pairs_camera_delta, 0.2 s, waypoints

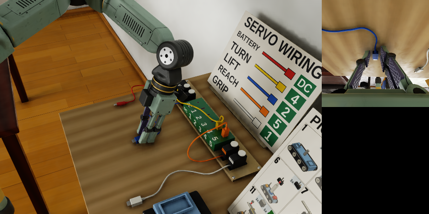R -44 71 910, -32 81 50, 45 59 -67, 28. Base. Camera 678, 0 -75 -66

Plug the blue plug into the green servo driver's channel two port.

position x=+0 y=+2 z=+4 rotation rx=+0.0 ry=-0.2 rz=+0.0 grip=-28 | base forward=+0 left=+0 turn_left=+0.0
